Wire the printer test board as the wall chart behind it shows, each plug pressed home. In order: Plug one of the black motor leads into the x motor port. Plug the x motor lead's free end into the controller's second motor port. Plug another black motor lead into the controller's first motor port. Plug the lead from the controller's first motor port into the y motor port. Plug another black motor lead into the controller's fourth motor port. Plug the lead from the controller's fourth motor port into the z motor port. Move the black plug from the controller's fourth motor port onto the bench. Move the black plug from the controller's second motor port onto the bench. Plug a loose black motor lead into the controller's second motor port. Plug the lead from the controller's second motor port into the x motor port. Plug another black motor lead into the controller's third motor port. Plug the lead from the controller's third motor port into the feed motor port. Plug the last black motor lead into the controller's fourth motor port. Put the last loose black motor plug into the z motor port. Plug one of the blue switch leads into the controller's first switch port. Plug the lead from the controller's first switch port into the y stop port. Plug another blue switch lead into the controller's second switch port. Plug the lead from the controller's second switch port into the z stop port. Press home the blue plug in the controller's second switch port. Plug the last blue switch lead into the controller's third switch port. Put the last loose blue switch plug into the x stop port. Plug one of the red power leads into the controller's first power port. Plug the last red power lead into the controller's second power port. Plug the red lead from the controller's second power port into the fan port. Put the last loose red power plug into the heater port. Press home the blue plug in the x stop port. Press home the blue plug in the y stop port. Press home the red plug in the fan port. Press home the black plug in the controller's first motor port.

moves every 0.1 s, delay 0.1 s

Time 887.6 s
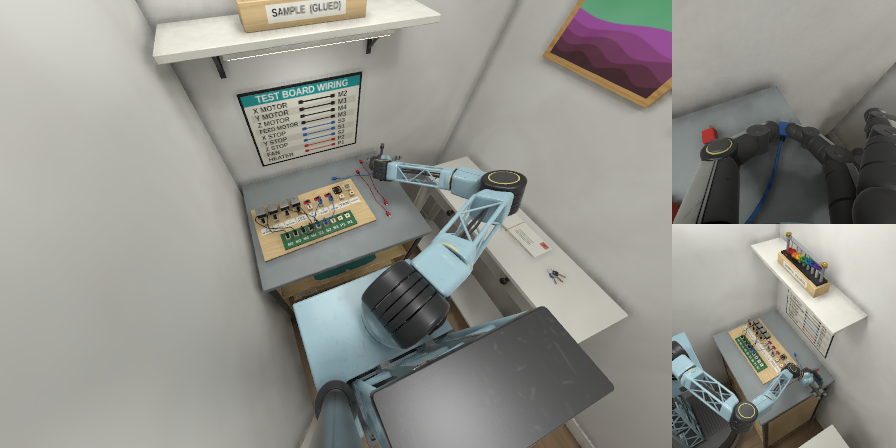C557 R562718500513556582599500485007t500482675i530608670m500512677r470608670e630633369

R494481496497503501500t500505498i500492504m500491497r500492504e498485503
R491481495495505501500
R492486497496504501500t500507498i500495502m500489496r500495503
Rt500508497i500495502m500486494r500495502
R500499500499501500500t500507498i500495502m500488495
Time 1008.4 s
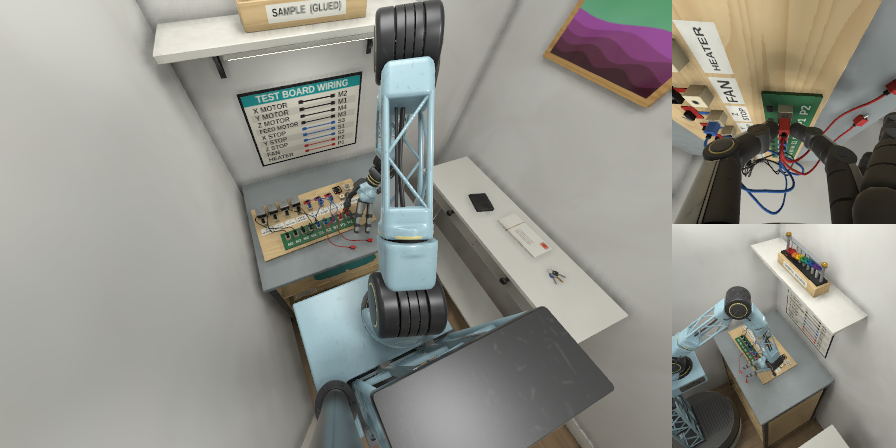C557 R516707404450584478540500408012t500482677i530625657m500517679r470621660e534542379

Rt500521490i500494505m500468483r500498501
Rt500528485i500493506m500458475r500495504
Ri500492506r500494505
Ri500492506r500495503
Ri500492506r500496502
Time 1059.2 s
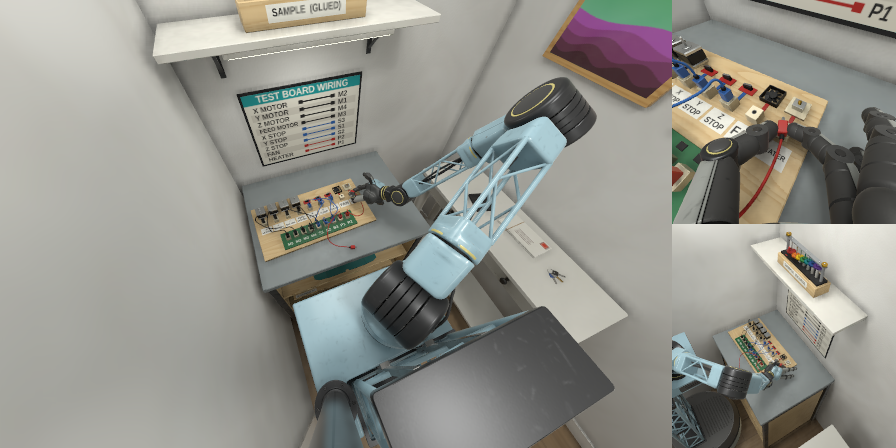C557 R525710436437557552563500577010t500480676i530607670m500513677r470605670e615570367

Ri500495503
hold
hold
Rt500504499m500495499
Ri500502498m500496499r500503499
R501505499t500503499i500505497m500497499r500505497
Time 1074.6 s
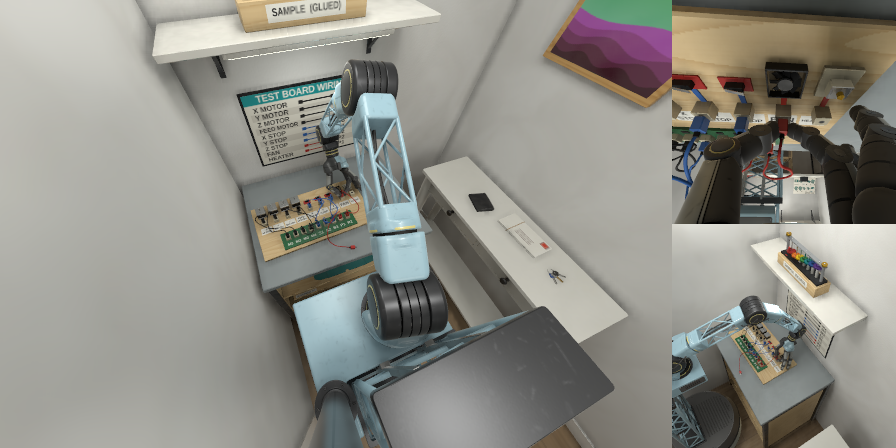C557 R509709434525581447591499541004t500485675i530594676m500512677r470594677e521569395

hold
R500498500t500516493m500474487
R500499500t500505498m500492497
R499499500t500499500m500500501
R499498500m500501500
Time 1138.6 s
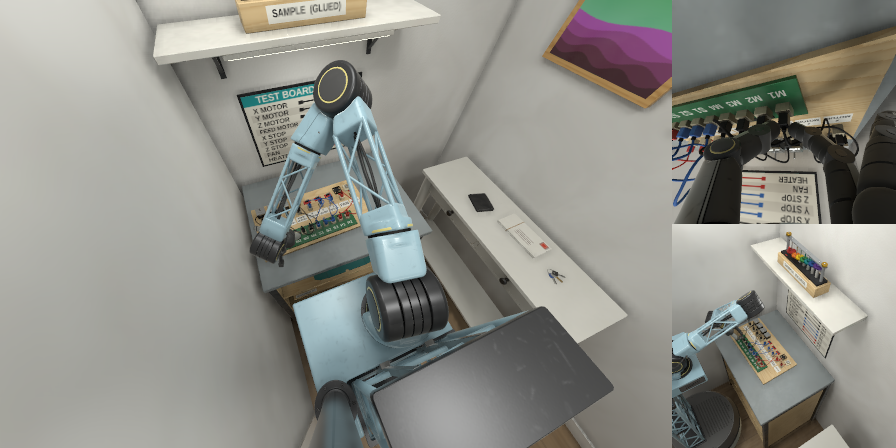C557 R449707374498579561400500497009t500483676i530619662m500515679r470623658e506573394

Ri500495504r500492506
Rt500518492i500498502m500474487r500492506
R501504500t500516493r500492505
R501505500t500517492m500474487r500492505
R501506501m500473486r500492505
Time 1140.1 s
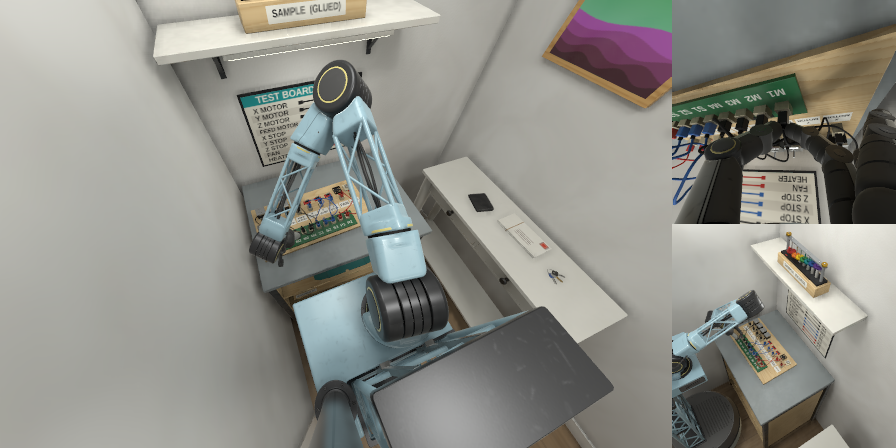C557 R449706374498579561400500497002t500486675i530616665m500511676r470613666e506572394

R502506500500496500500
R502506500499495500500
R501506501499495500500
R501506500499495500500e506504503
R502506500499496500500
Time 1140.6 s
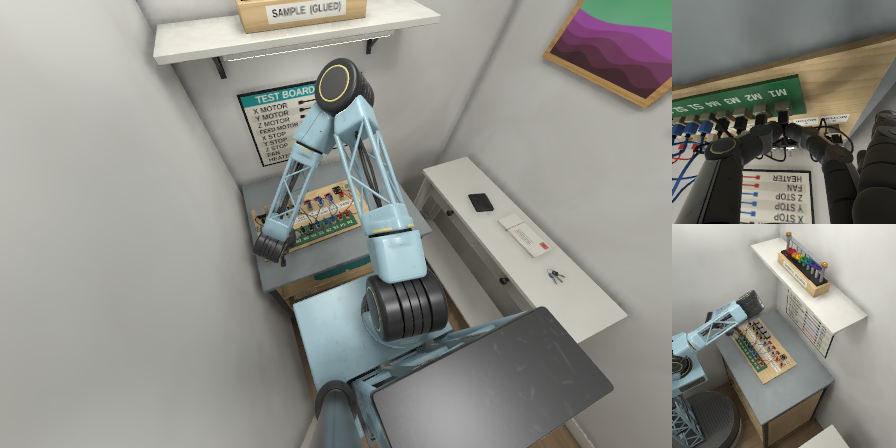C557 R449706374494579561401500490002t500486675i530619662m500511677r470615664e508571394

R502506500499497500500
hold
hold
R500505500
R500504500i500501499r500501500
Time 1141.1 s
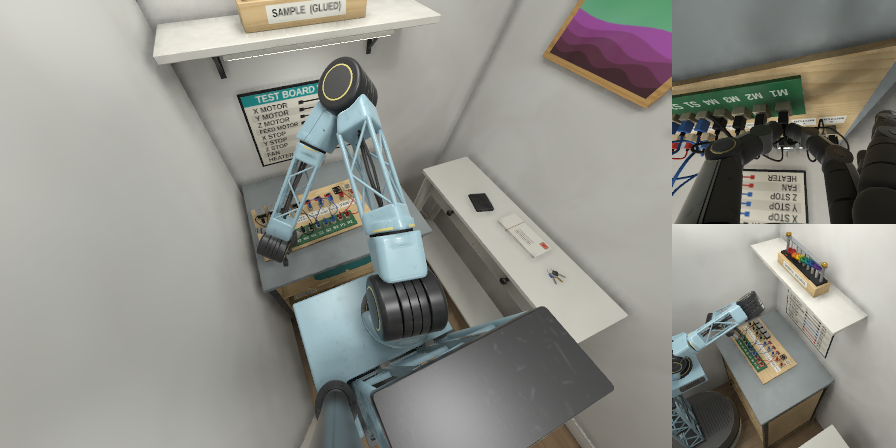C557 R449706374491579561401500486002t500486675i530619662m500511677r470615664e509571394

R500503500t500502500i500502498m500497499r500503498
Rt500498501i500504496m500501501r500506495
R500502500500501500500t500497501i500505495m500504501r500508494
R500501500500502500500t500496501m500505501
R500500500500503500500t500496501m500505501
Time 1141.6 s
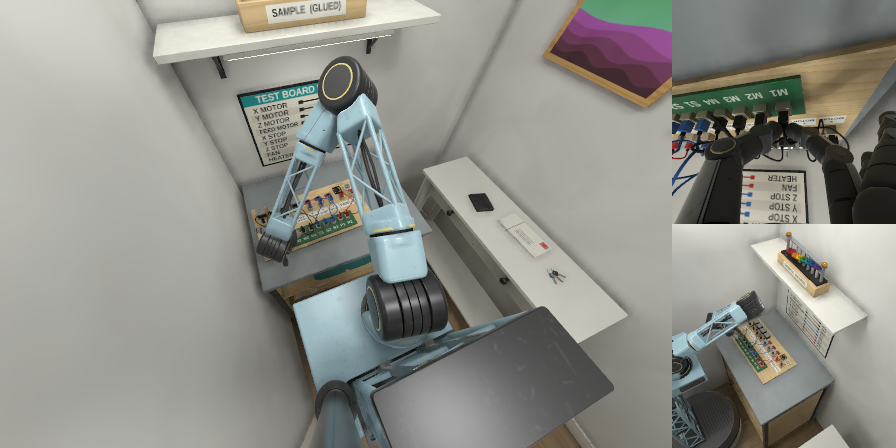C557 R449706374492579561401500487004t500485675i530622659m500512677r470621660e509571394

R500499499t500496501m500504501
R500497498500502500500m500501500
R500496497500502500500t500499500
R500497497500502500500t500501500
hold
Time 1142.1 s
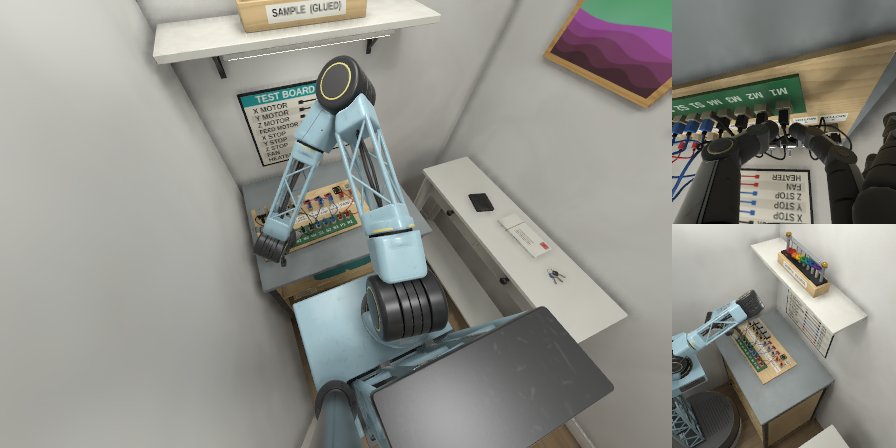C557 R449705373494579561400500491013t500481676i530624657m500517678r470624657e508570393

hold
hold
R501498496
R502495493500501500500e499500499
R502494490500502500500
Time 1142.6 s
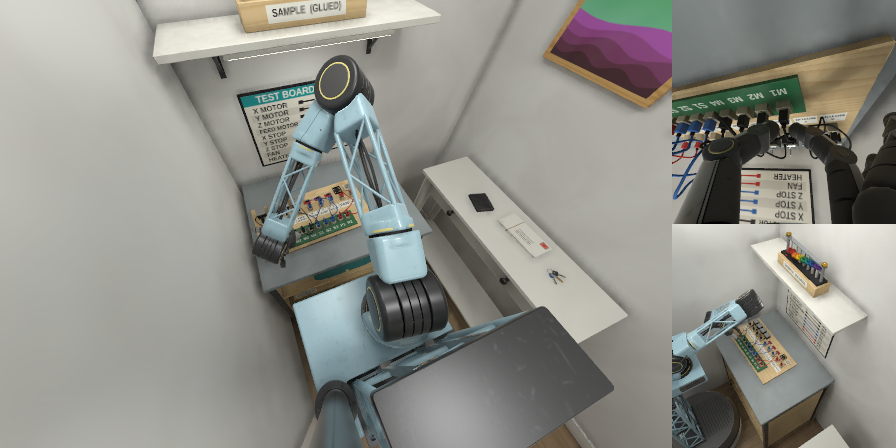C557 R450704371495579561400500492012t500482676i530624657m500517678r470624657e507570393

R501494491
R500494491500502500500
R501494491
R502494491500502500500
R502493491499503499500
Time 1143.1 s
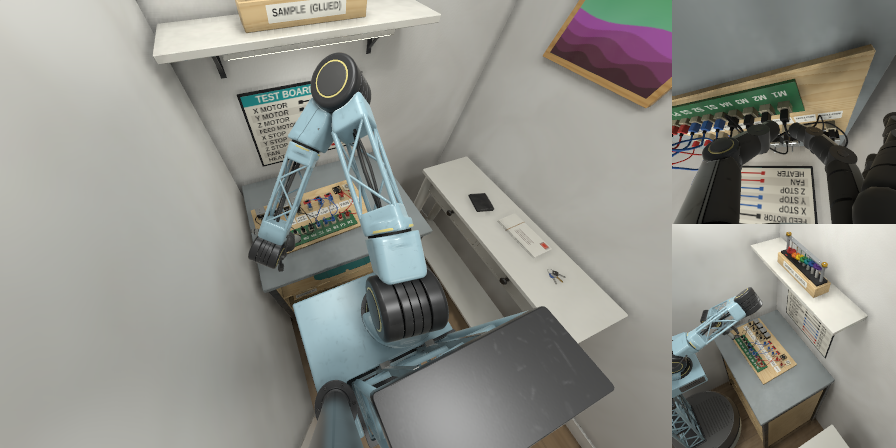C557 R450700366497579561400500495011t500482676i530624657m500517678r470624657e505568391

R503489493498504500500e504493498
R505484496497505500500t500498500m500501500
R509477497494508500500t500494500m500505500
R509471496492511500500t500498500m500501500e533474493
R509469499492513501500t500496500m500504500
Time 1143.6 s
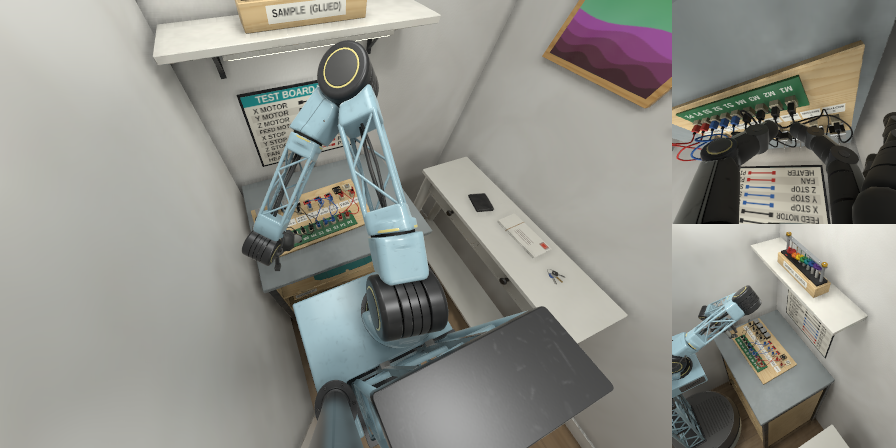C557 R453693364503583556400500505017t500479676i530624657m500519678r470624657e510562389

R510471503492513502500t500499500m500502500
R510475506492513502500t500495500m500505500e541482495
R510477507492513503500t500499500m500501500
R511479510492513503500t500496500m500504500
R511479510493513503500t500498500m500501500
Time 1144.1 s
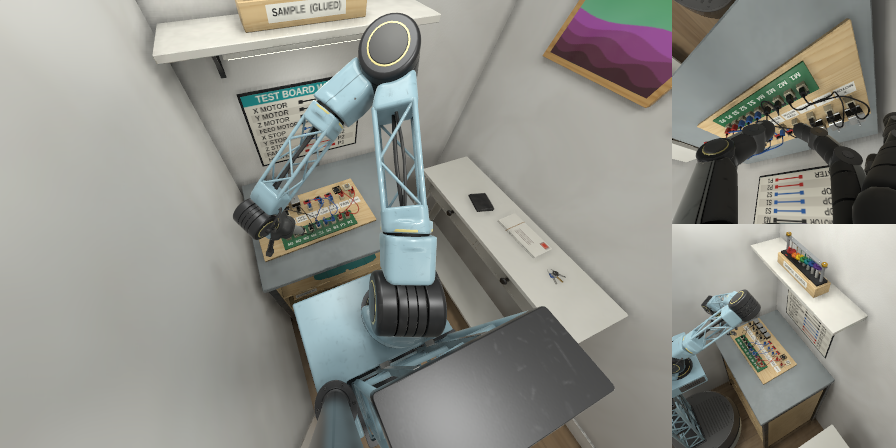C557 R459678366511591541405498530024t500475676i530624657m500523678r470624657e534549385

R512481510493513503500t500495500m500504500
R513482511493513503500t500499500m500501500
R516483511492513503500t500496500m500504500e540498496
R517484512493513503500t500499500m500501500
R517485513493513503500t500496500m500504500
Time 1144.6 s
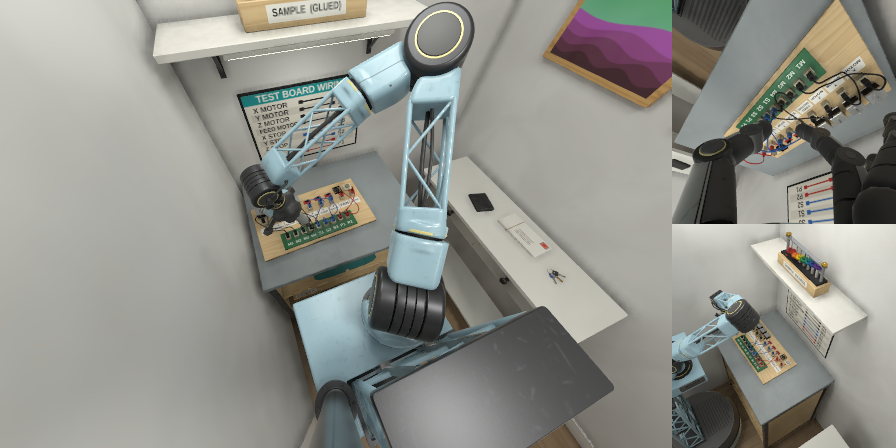C557 R465669370513595527413498550032t500471676i530624657m500527678r470624657e550547383

R517485513493513503500t500499500m500501500
R519486513494513503500t500496500m500504500
R521488514495512503500t500499500m500501500
R524490514497511502500t500496500m500504500
R526490513498511502500t500493500m500507500
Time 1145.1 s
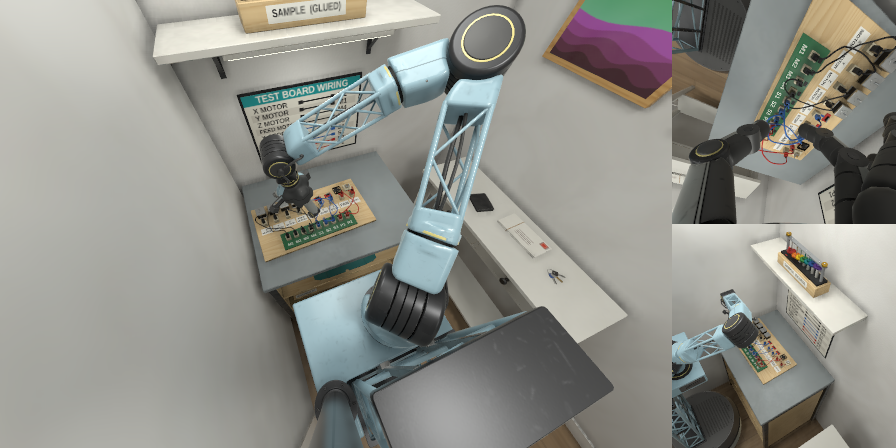C557 R475663377512598514427499568038t500468676i530624657m500530678r470624657e569547378

R529490513498511502500t500490500m500510500
R531490513498511502500t500489500m500511500
R534490514499510502500t500488500m500511500e540503480
R536491515499510502500t500488500m500511500
R538491516498510502500t500488500m500511500
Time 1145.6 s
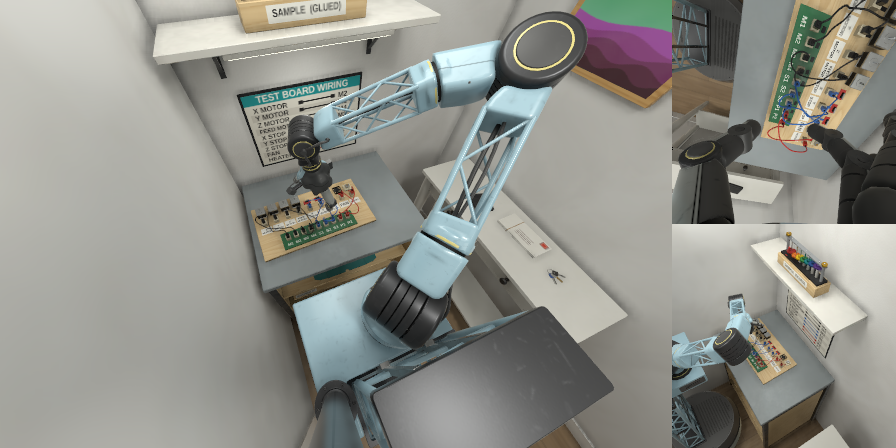C557 R493657384510599509442499582070t500453676i530624657m500546678r470624657e594547367

R540492517498511502500t500488500m500511500
R542492516498511502500t500488500m500511500
R545492516499510502500t500488500m500511500
R548493518499510502500t500488499m500512500
R550495519498510502500t500488499m500512499
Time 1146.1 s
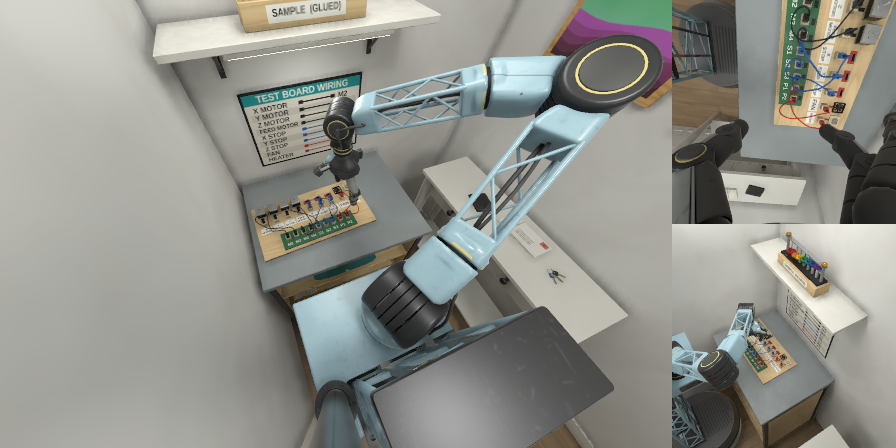C557 R515652393507600504459499591105t500435676i530624657m500564679r470624657e615550352

R546496518498510501500t500487499m500511499
R540497515499508501500t500488500m500511500
R529497510500506500500t500488500m500511500
R521498505500504500500t500489500m500511500
R510499502t500489500m500510500
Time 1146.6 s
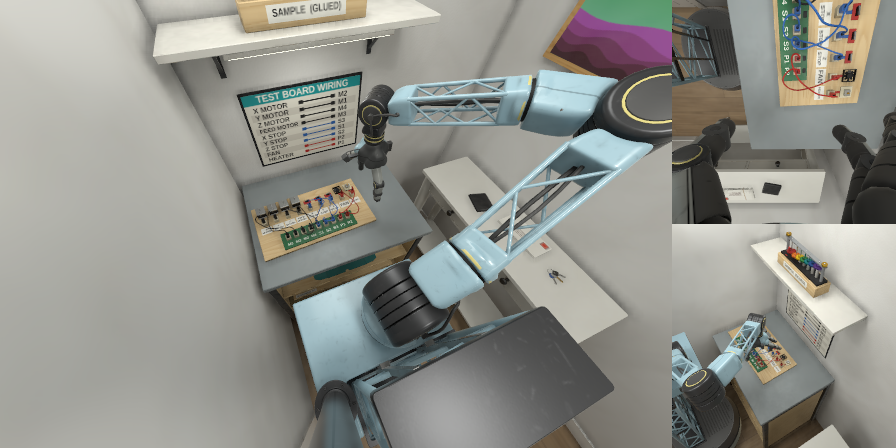C557 R534651400504600501471500596141t500417676i530624657m500582678r470624657e626554340

Rt500490500m500508500
hold
R500500500
hold
hold
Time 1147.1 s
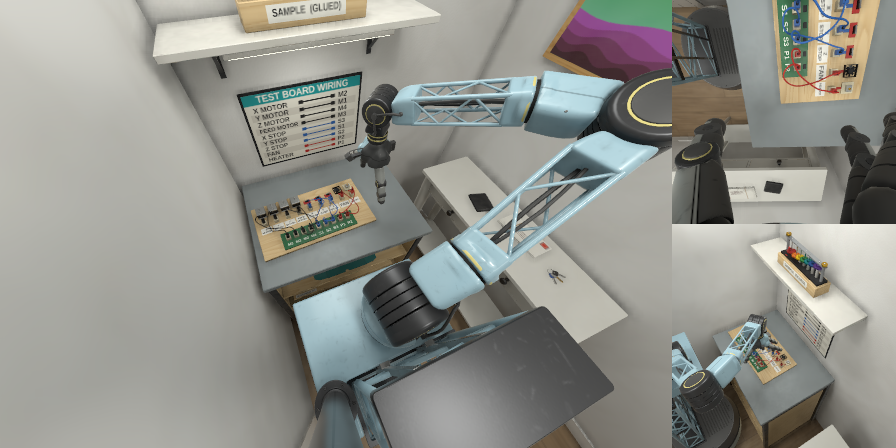C557 R535651400505600501471500596152t500407676i530624657m500590678r470624657e627554339

hold
hold
hold
hold
hold
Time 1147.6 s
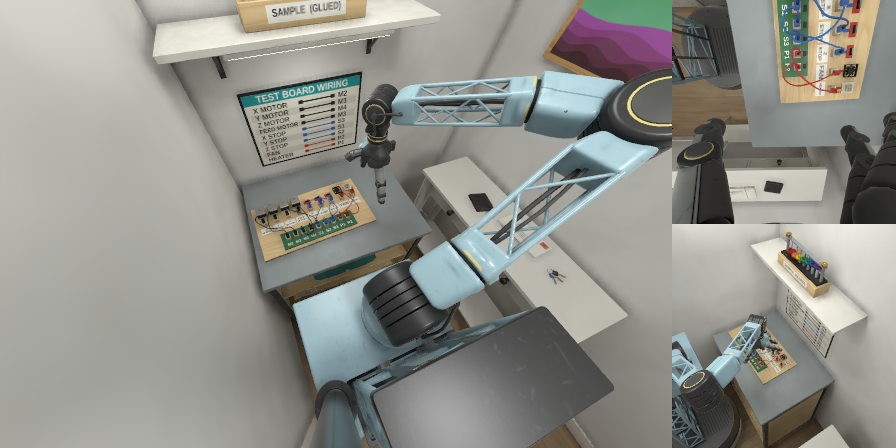C557 R535651400505600502471500596152t500407676i530624657m500590678r470624657e627554339

hold
hold
hold
hold
hold
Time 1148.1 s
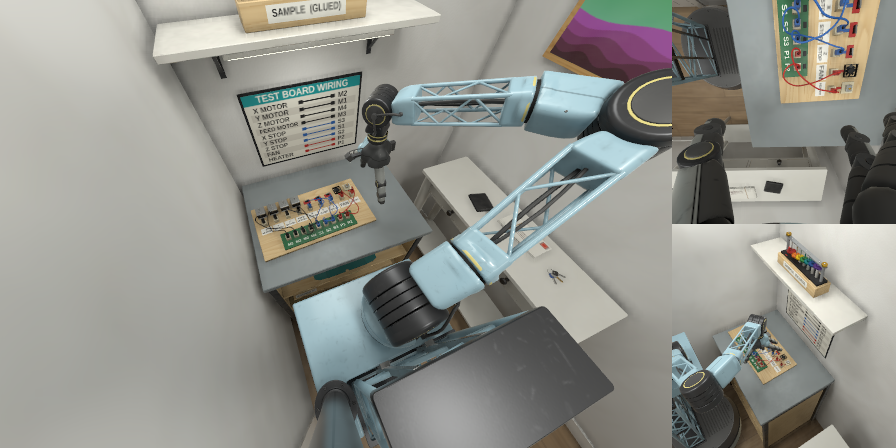C557 R535651400505600502471500596152t500407676i530624657m500590678r470624657e627554339

done
